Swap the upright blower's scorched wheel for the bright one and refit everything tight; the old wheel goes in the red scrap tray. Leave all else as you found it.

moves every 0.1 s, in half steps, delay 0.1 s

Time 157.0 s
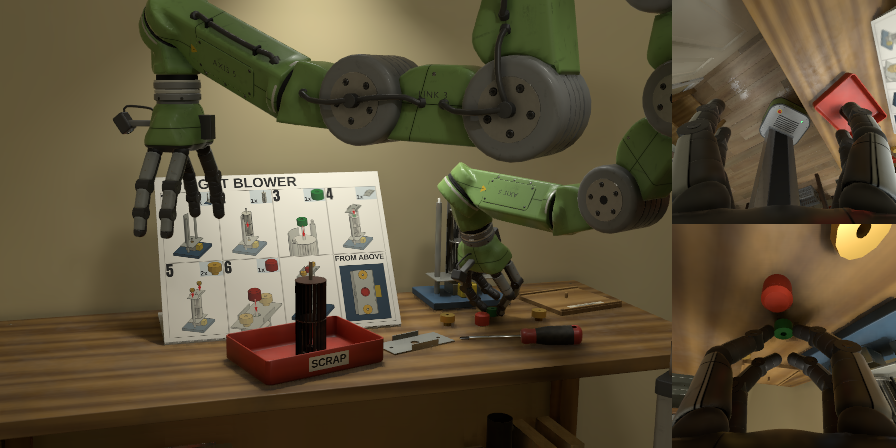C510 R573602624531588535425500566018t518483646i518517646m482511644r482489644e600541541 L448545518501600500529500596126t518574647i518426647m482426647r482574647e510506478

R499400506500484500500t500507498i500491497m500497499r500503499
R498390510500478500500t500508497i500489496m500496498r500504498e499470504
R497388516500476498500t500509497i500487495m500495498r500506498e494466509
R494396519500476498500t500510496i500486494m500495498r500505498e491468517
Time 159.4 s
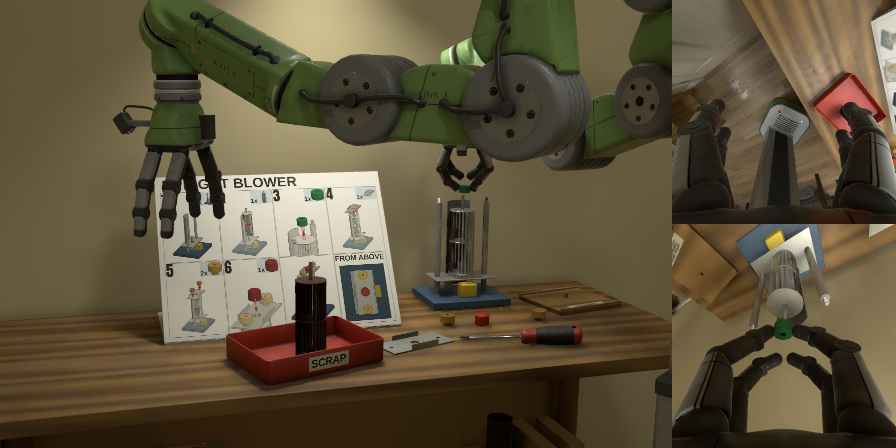C510 R562551658509588546402500519017t518483647i518516646m482510644r482490644e590523565 L448545518501600500529500596126t518574647i518426647m482426647r482574647e510506478

hold
hold
hold
R500500498
hold
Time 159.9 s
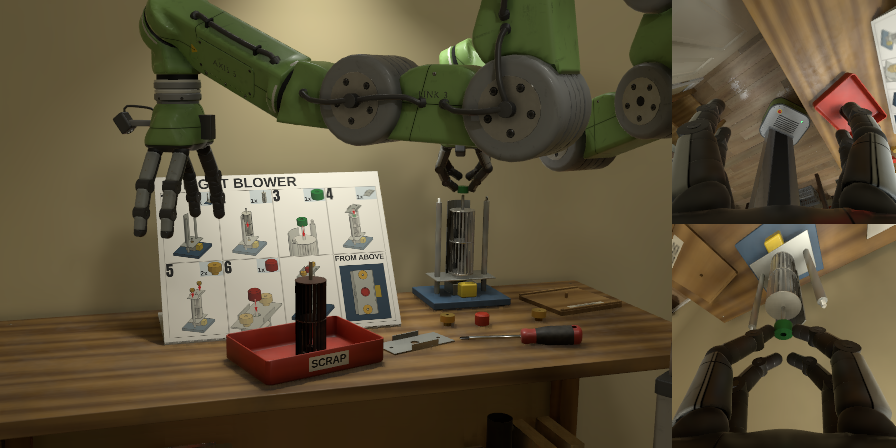C510 R561551657509588546402500519017t518483646i518516646m482510644r482490644e590523565 L448545518501600500529500596126t518574647i518426647m482426647r482574647e510506478

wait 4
R500500498
R500504498
R500508498
R502510498
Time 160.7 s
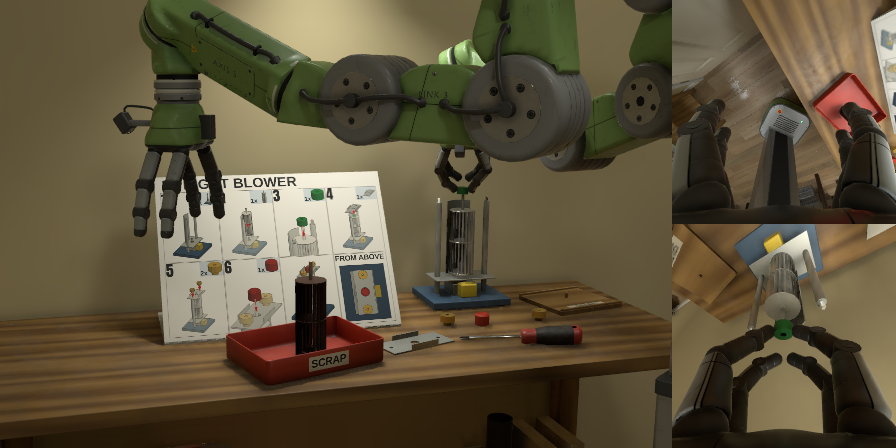C510 R561552657509588546402500519017t518483646i518516646m482510644r482490644e590523565 L448545518501600500529500596126t518574647i518426647m482426647r482574647e510506478

R502508498
Rt500505499i500493498m500499500r500501500
hold
hold
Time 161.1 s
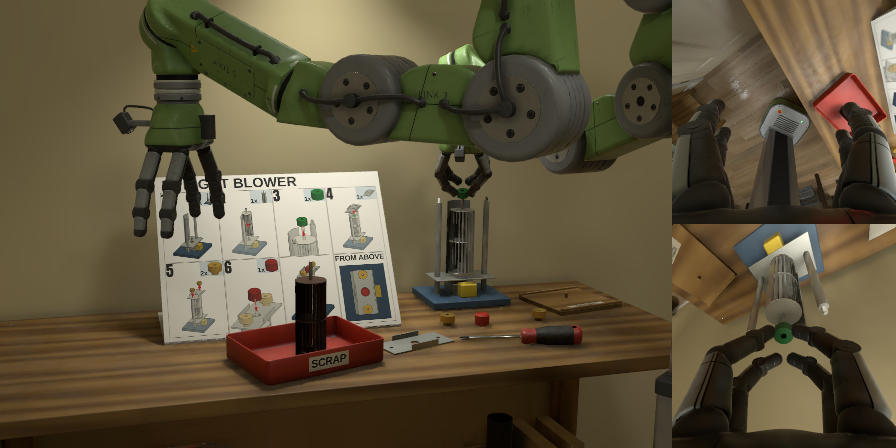C510 R561553657509588546402500519016t518484646i518516646m482510644r482490644e590524564 L448545518501600500529500596126t518574647i518426647m482426647r482574647e510506478

hold
R501494496
R500492498
R502492500
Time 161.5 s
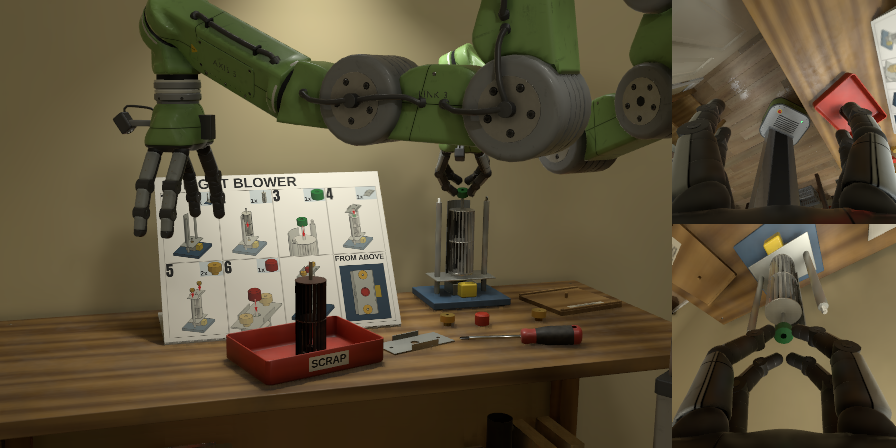C510 R561553657509588546402500519016t518484647i518516646m482510644r482491644e590524564 L448545518501600500529500596126t518574647i518426647m482426647r482574647e510506478

R504492503
hold
hold
hold
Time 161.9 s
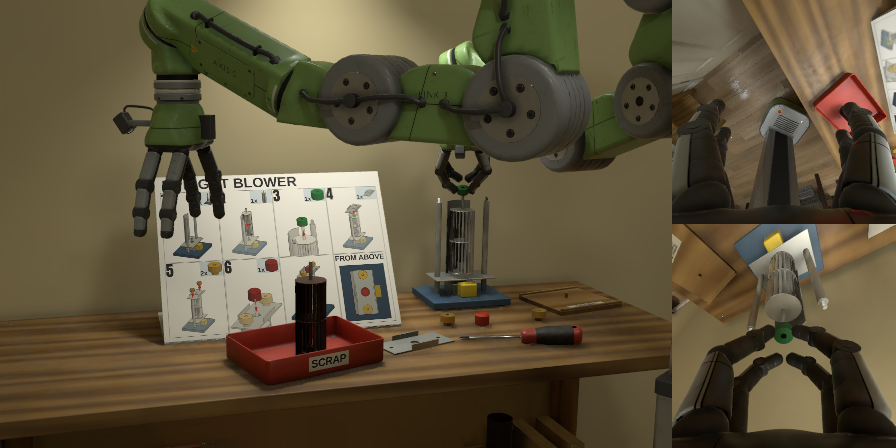C510 R561552658509588546402500519016t518484647i518516646m482510644r482491644e590523565 L448545518501600500529500596126t518574647i518426647m482426647r482574647e510506478

hold
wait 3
R502500498
R502504498
R502506498
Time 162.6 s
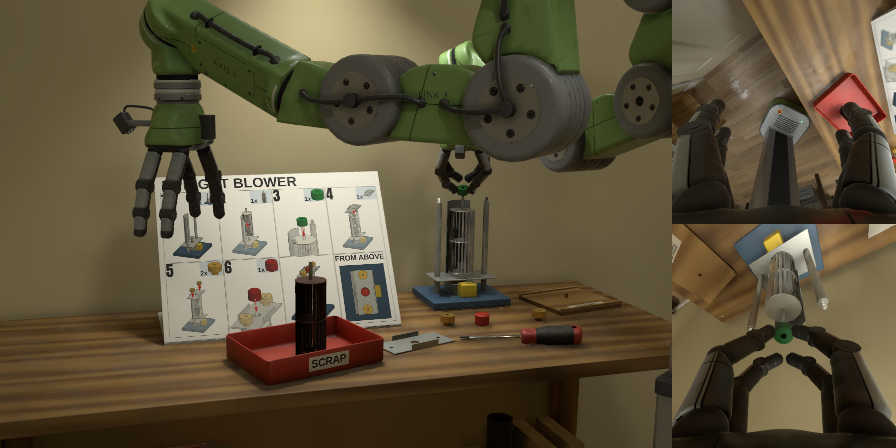C510 R561552658509588546402500519016t518484647i518516646m482510644r482491644e590523565 L448545518501600500529500596126t518574647i518426647m482426647r482574647e510506478

R501508496
R500506498
R502506498
R502506498
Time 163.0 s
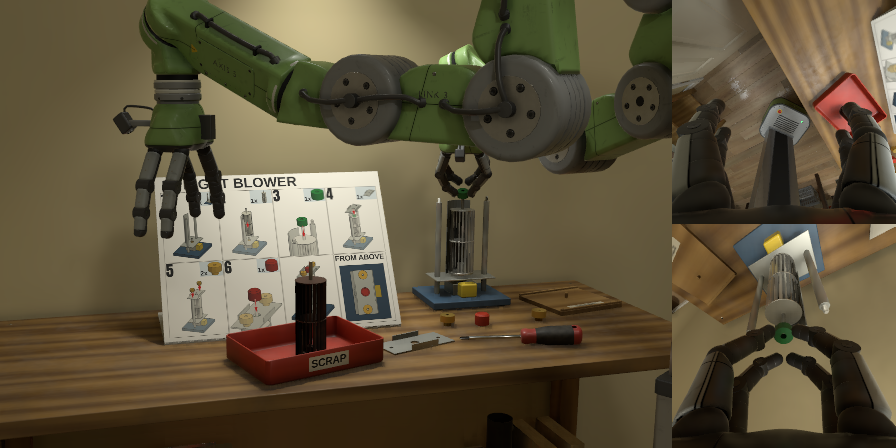C510 R561554658509588546402500519016t518484647i518516646m482510644r482491644e590524565 L448545518501600500529500596126t518574647i518426647m482426647r482574647e510506478

Rt500506498i500492498m500499500r500501500
Rt500507497i500491497m500497499r500503499
Rt500505498i500493498m500499500r500501500
Ri500494498m500501500r500499500
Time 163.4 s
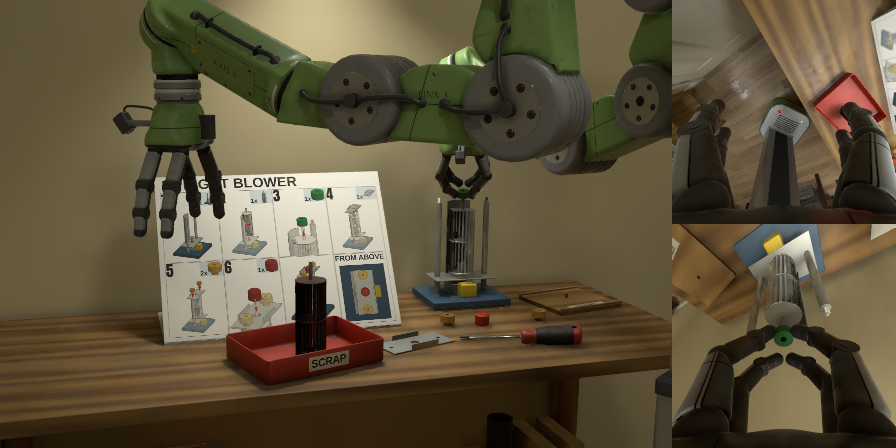C510 R561554658509588546402500519014t518485646i518515646m482509644r482492644e590524564 L448545517501600500529500596126t518574647i518426647m482426647r482574647e510506478

Rm500501500
hold
R502504498
R502512498
R502520498r500501500
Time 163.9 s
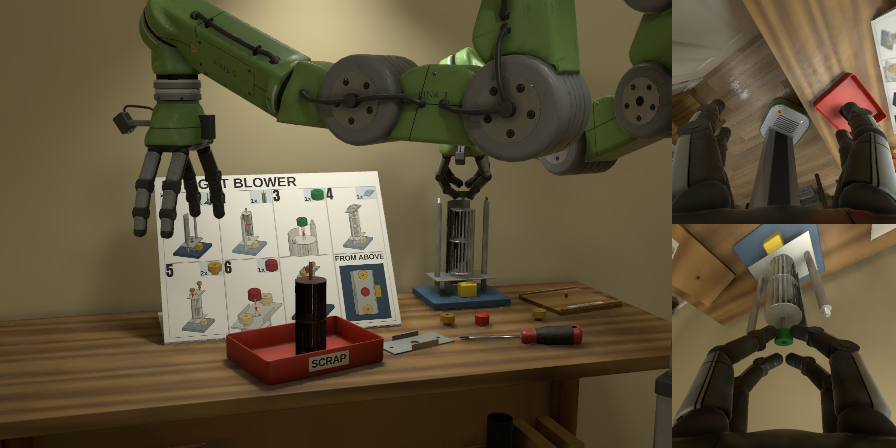C510 R561555658509588546402500519011t518486646i518514645m482509644r482491644e590524564 L448545517501600500529500596126t518574647i518426647m482426647r482574647e510506478

R500520498r500501500
R500518498t500504499i500495499m500499500
R502512500r500501500
R502508500
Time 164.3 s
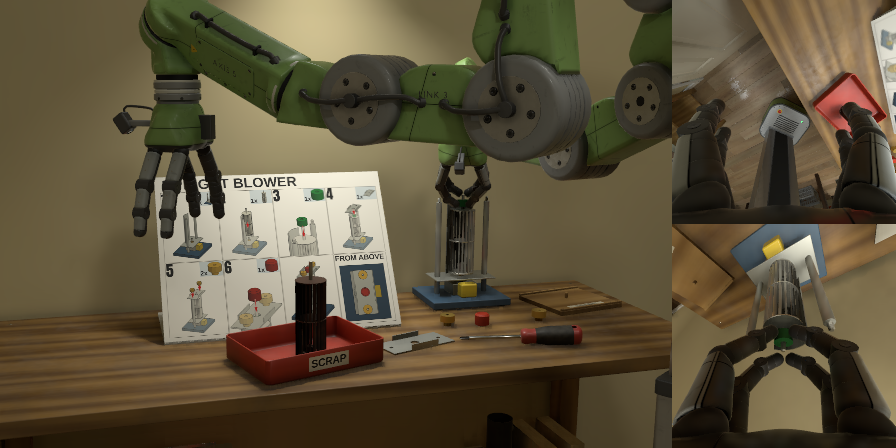C510 R561559658509588546402500519011t518487646i518513645m482509644r482492644e590526564 L448545517501600500529500596126t518574647i518426647m482426647r482574647e510506478

Rt500505498i500493498m500498499r500502499
Rt500506498i500491497m500496499r500504498
Rt500507497i500490496m500495498r500505498
Rt500508497i500488496m500494498r500506498
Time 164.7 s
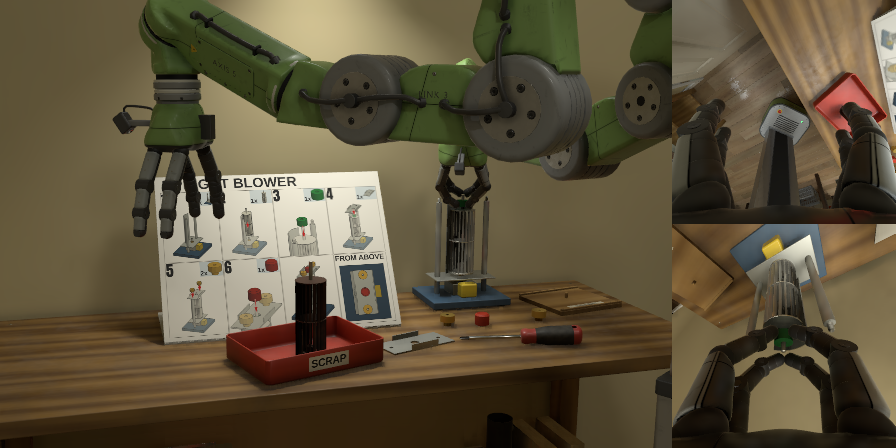C510 R561559658509588546402500519010t518487645i518513645m482507644r482493643e590526564 L448545517501600500529500596126t518574647i518426647m482426647r482574647e510506478

Rt500509497i500487495m500493497r500507497
Rt500510497i500487495m500492497r500508497
R504504501t500505498i500494497m500496498r500504498
R504502501t500499500i500501500m500501500r500499500
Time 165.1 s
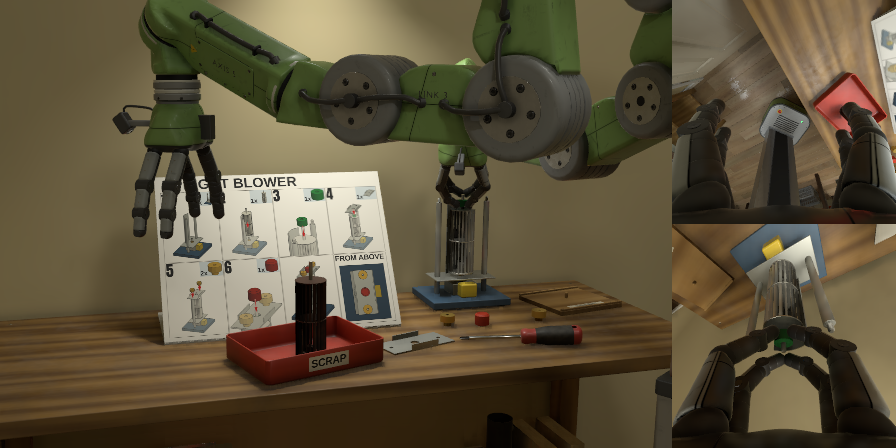C510 R561559657509588546402500519007t518488645i518511645m482506643r482494644e590526564 L448545517501600500529500596126t518574647i518426647m482426647r482574647e510506478

R504500503500500502500t500498500i500502500
Rt500497500i500502500m500502500r500498500
R502500500500500500500t500497500i500503500m500502500r500498500
Rt500497500i500503500m500503500r500497500
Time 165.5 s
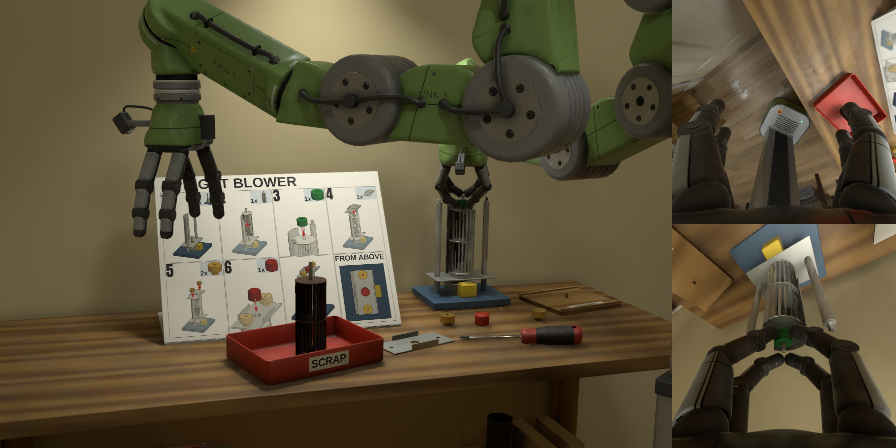C510 R561559658509589546402500519012t518486645i518514645m482508644r482492644e591526564 L448545517501600500529500596126t518574647i518426647m482426647r482574647e510506478

R502492500t500490501i500510501m500512501r500488501
R502476498t500488501i500511501m500513502r500487502
R502462498t500493501i500507501m500511502r500489502
R501456496t500499501m500506502r500494502
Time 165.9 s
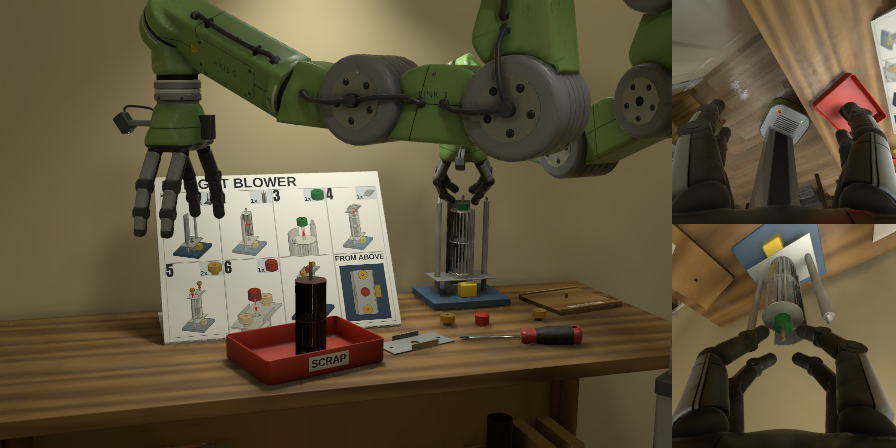C510 R561556658509588546402500519032t518475646i518523646m482519645r482481645e590525564 L448545518501600500529500596126t518574647i518426647m482426647r482574647e510506478

R498460489500496500500m500503501r500497501
R492472476498490500500
R487486453494476501500t500501500m500501500r500499500e509494473
R476496424492460500500
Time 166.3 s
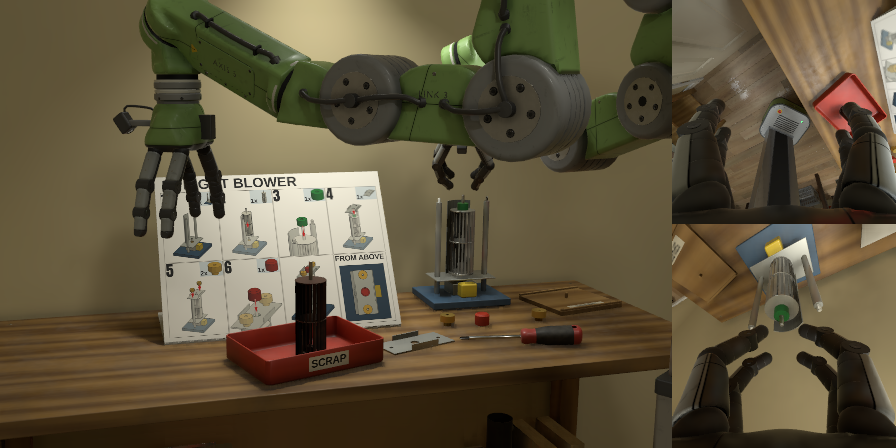C510 R560549654506589545401500513033t518476647i518524646m482523646r482477646e590523564 L448545518501600500529500596126t518574647i518426647m482426647r482574647e510506478

R468502404488446500500r500499500
R463506397486434497500
R463512397485426495500
R460518399483420493500
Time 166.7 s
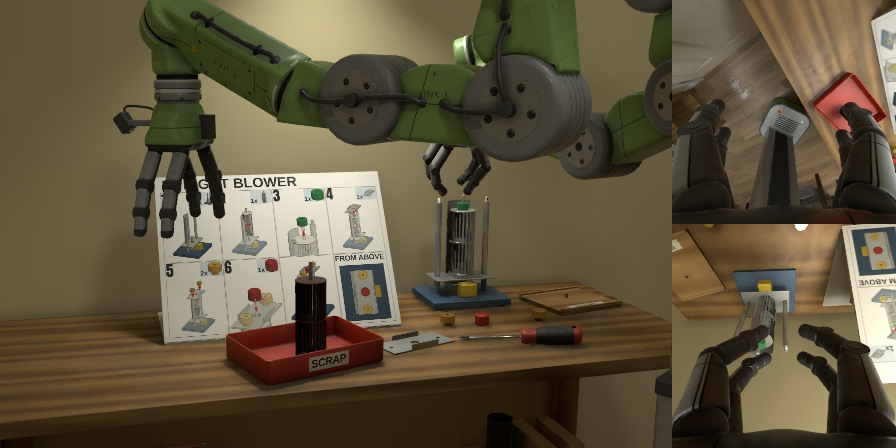C510 R552550634489592537405501470032t518476647i518524646m482524646r482476646e595524553 L448545517501600500529500596126t518574647i518426647m482426647r482574647e510506478

R460524403483418491500
R462530409486418489500
R467534418488424488500
R471536427490430488500
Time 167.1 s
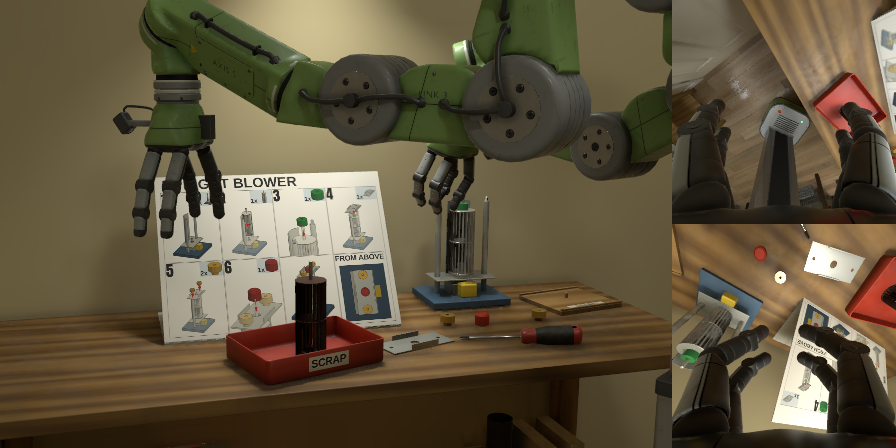C510 R542556613480597517439501421032t518476647i518524646m482524646r482476646e598524545 L448545518501600500529500596126t518574647i518426647m482426647r482574647e509506478

R476540434492436488500
R477546439494436489500e496492491
R478552445496438489500
R481554451498444489500
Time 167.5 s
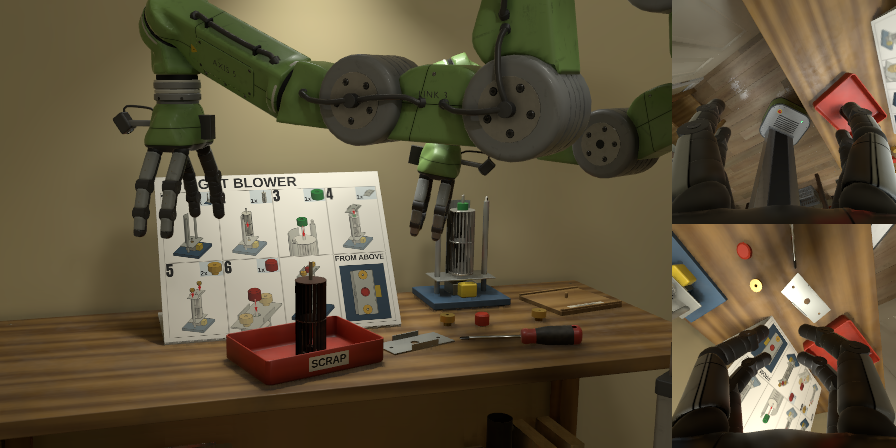C510 R536566599485599503485501401032t518476647i518524646m482524646r482476646e597522542 L448545517501600500529500596126t518574647i518426647m482426647r482574647e510506478

R483556460500450490500
R484558466502454490500
R487564473502454492500
R492570476502454492500
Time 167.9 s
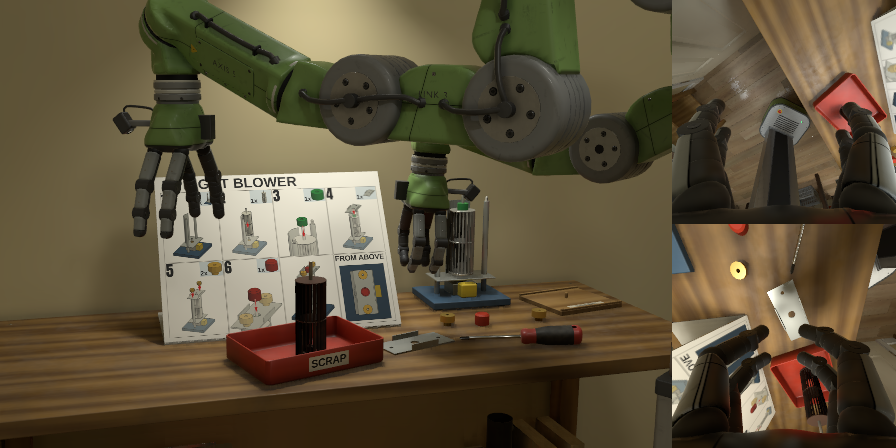C510 R532579591493600499523501403032t518476647i518524646m482524646r482476646e596524541 L448545517501600500529500596126t518574647i518426647m482426647r482574647e510506478

R496574481503458493500
R497570485505464495500
R500558490505474497500
R503540494502484498500
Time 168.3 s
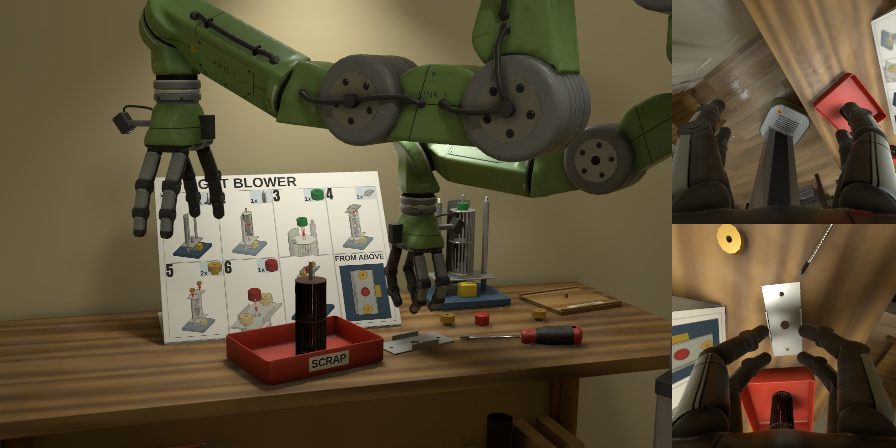C510 R531596587500600500552500415032t518476647i518524646m482524646r482476646e594529541 L448545517501600500529500596126t518574647i518426647m482426647r482574647e510506478

R503522496
R502506500502498500500
R502500500
hold
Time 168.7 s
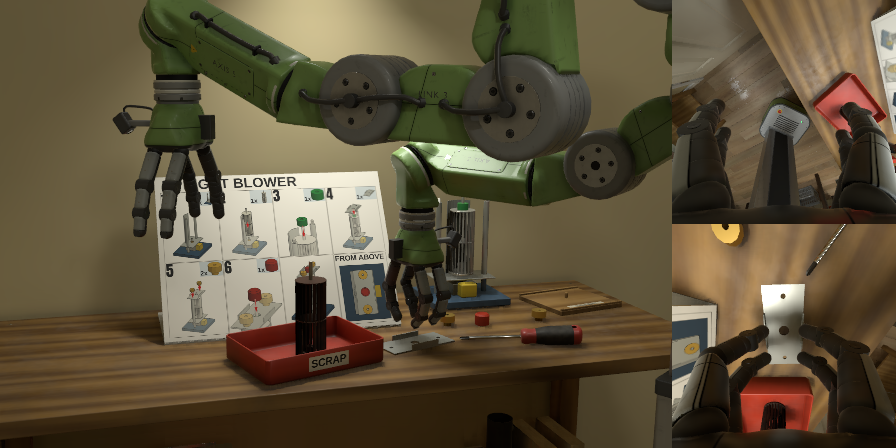C510 R531599587500600501555500417032t518476647i518524646m482524646r482476646e594529541 L448545517501600500529500596126t518574647i518426647m482426647r482574647e510506478

hold
R502510500t500494500i500506500m500506500r500494500
R504524503t500488500i500511500m500512500r500489500
R504530501t500484500i500516500m500516500r500484500
R502530500t500487500i500514500m500514500r500486500
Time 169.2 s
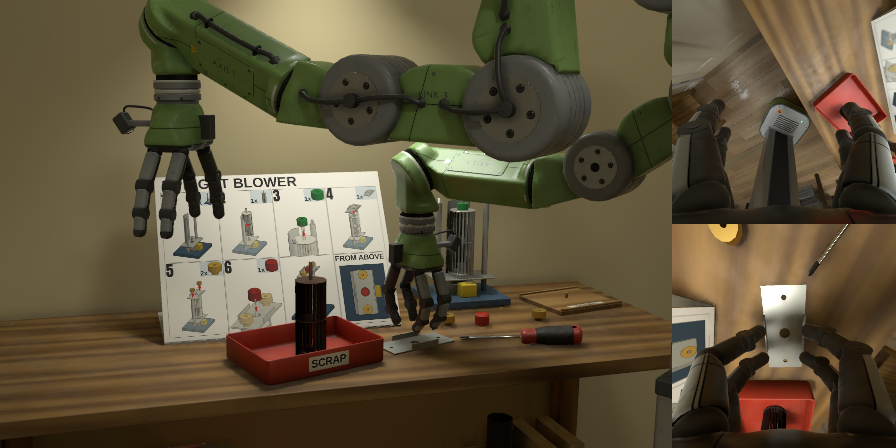C510 R531602587500600501555501417043t518470647i518529646m482529646r482471647e593530541 L448545517501600500529500596126t518574647i518426647m482426647r482574647e510506478

R502524500500500502500
R502520498
Rm500502500
R502502498
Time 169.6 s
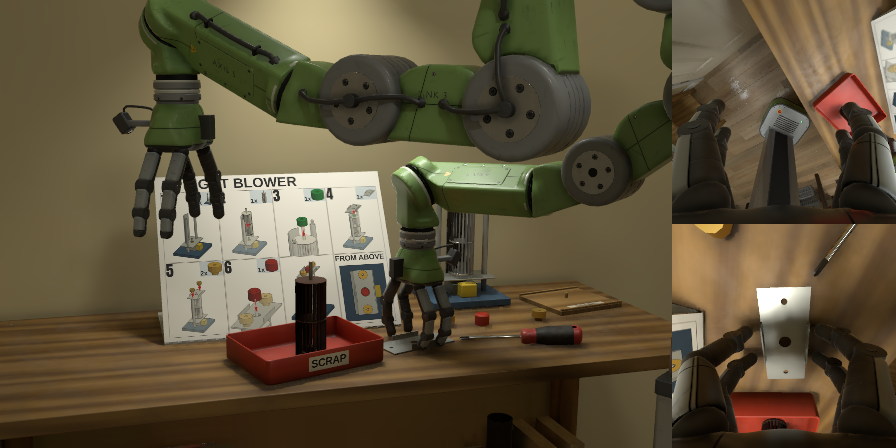C510 R531608587500600500555500417069t518458647i518542646m482542646r482458647e593532541 L448545517501600500529500596126t518574647i518426647m482426647r482574647e510506478

hold
hold
hold
R500498498500498500500t500506500i500494500m500494500r500506500
Rt500511500i500489500m500489500r500511500
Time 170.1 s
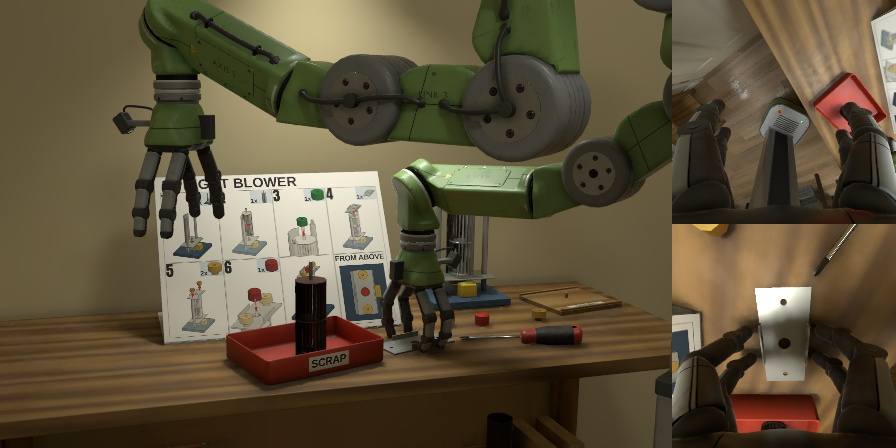C510 R531608587500600501556500417067t518459647i518542646m482542646r482458647e593532541 L448545517501600500529500596126t518574647i518426647m482426647r482574647e510506478

Rt500512500i500488500m500488500r500512500
Rt500502500i500498500m500498500r500502500
Rt500505499i500492499m500492499r500508499
R502496498t500511497i500484496m500484496r500516496
R502482500t500514496i500479495m500479495r500521495
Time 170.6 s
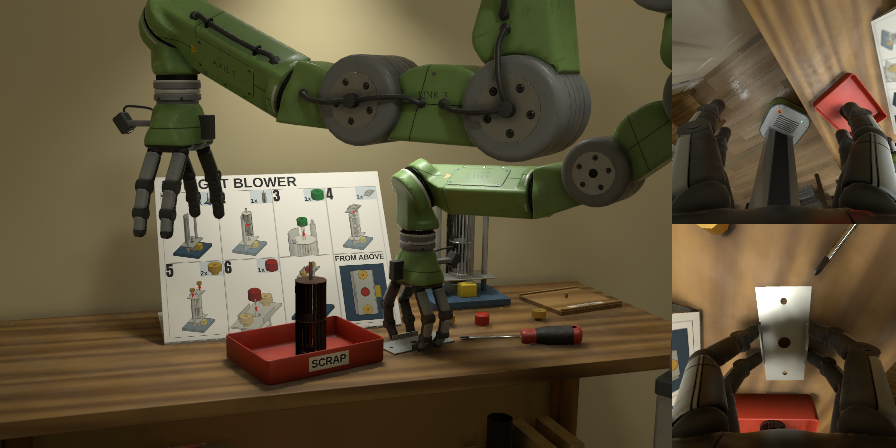C510 R531608587500600500556500417052t518466647i518535646m482534647r482466647e593532541 L448545517501600500529500596126t518574647i518426647m482426647r482574647e510506478

R502464500500502500500
R504440501500504500500
R506420503500504500500
R506408509500506500500e497464506
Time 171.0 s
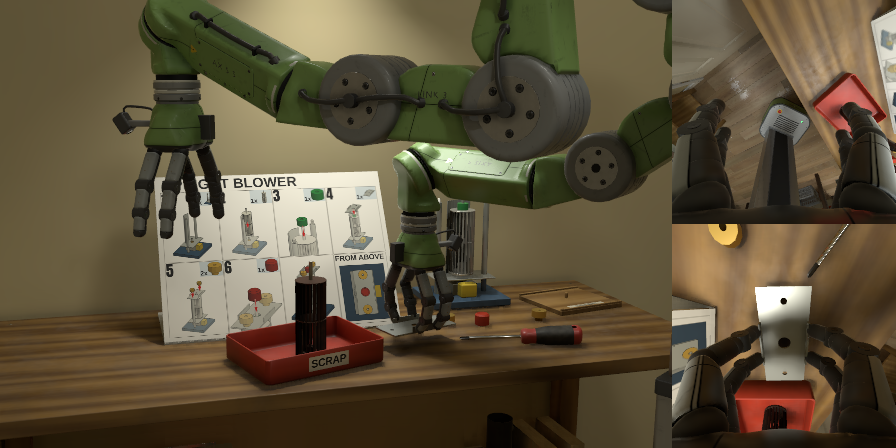C510 R532598587500600501554501416051t518467646i518534646m482534646r482467646e594530541 L448545518501600500529500596126t518574647i518426647m482426647r482574647e510506478

R507408516498508500500
R510410522498508498500
R514414531500508498500
R515420538500508500500
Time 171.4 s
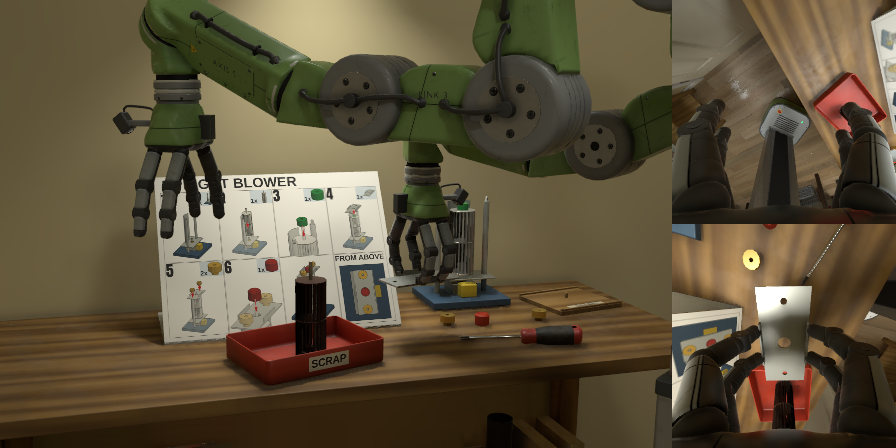C510 R534576593500600501549501413051t518467646i518534646m482534646r482467646e593521543 L448545517501600500529500596126t518574647i518426647m482426647r482574647e510506478

R519430540498508500500
R522436545498508498500e485476528
R523440551500510498500
R524448556500510500500
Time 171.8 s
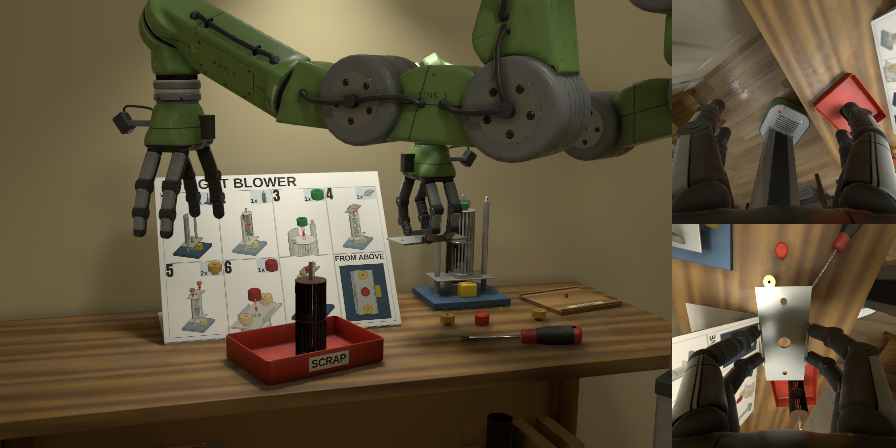C510 R538562603500600500543500410051t518467646i518534646m482534646r482467646e591515548 L448545517501600500529500596126t518574647i518426647m482426647r482574647e510506478

R526454558500508500500e487480538
R528460565500508498500
R531462571500510498500
R536466578502510500500
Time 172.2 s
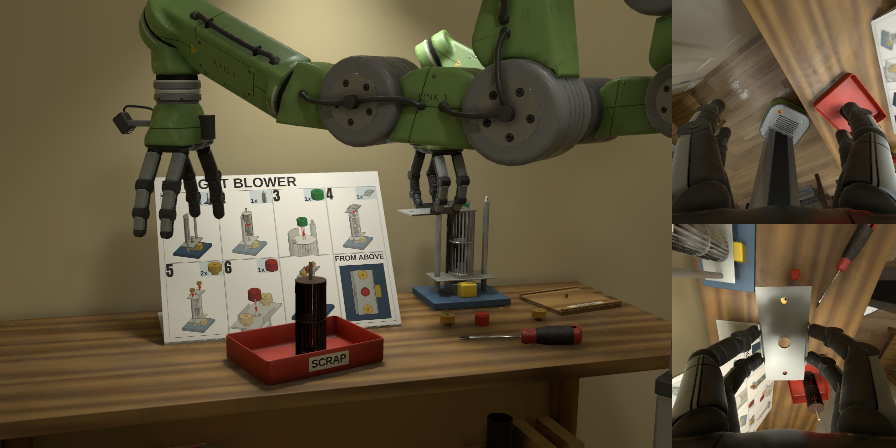C510 R543555615500600500538500407051t518467646i518534646m482534646r482467646e589512554 L448545517501600500529500596126t518574647i518426647m482426647r482574647e510506478

R541472585502510500500
R540478589500510500500
R539482591502510500500e493472566
R539488593502510500500e497472567
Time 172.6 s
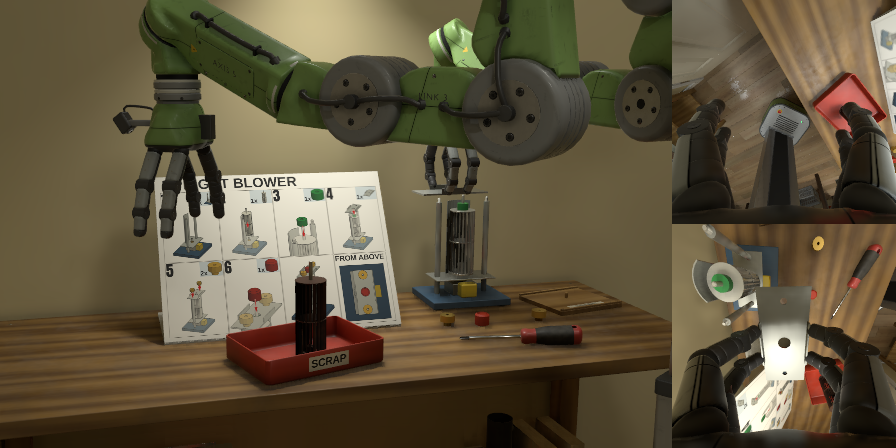C510 R551549634500600499531499405051t518467646i518534646m482534646r482467646e588506567 L448545518501600500529500596126t518574647i518426647m482426647r482574647e510506478

R540494589502508500500
R534504576504506501500
R525512560504504501500
R514520533
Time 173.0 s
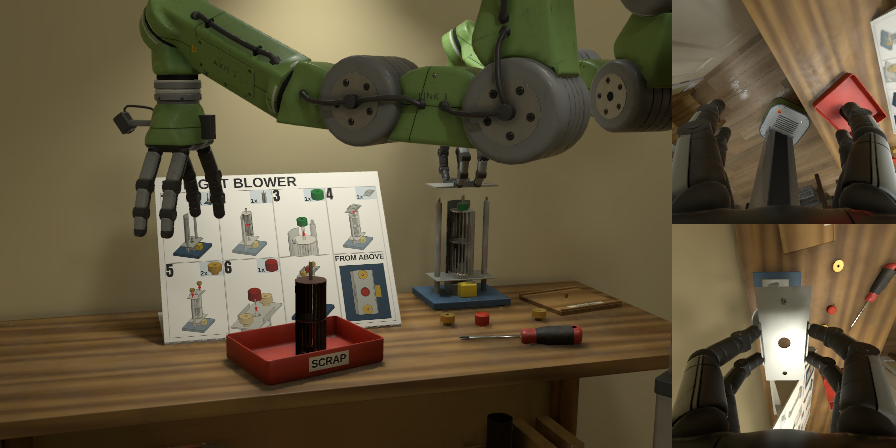C510 R559550653500600499525499403051t518467646i518534646m482534646r482467646e588501581 L448545518501600500529500596126t518574647i518426647m482426647r482574647e510506478

R504520509502502500500
R498512498
R499502496
hold
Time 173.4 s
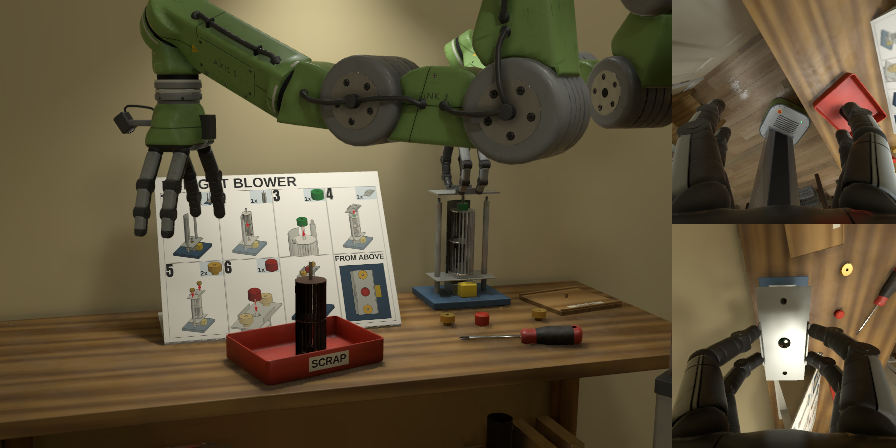C510 R560553656500600499524499403051t518467646i518534646m482534646r482467646e588502584 L448545518501600500529500596126t518574647i518426647m482426647r482574647e510506478

R501498496502500500500
hold
hold
hold
hold
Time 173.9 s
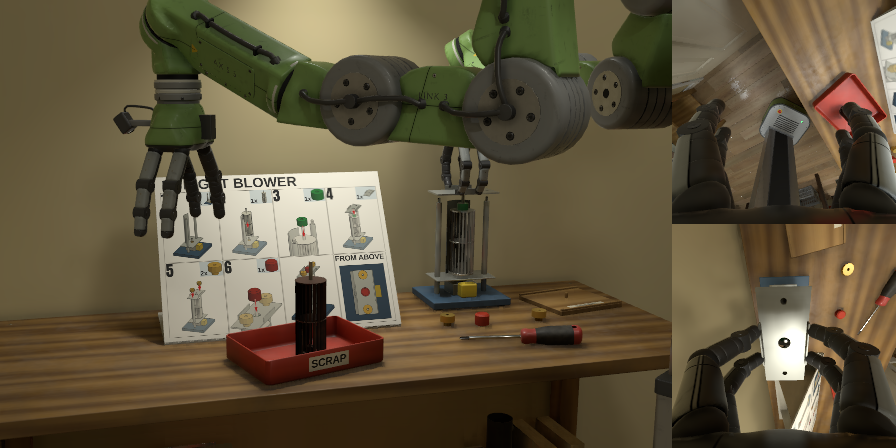C510 R560553656500600500524500403051t518467646i518534646m482534646r482467646e588502584 L448545518501600500529500596126t518574647i518426647m482426647r482574647e510506478

hold
R501498494
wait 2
R500496498
hold
R501496496
R499496494500498500500
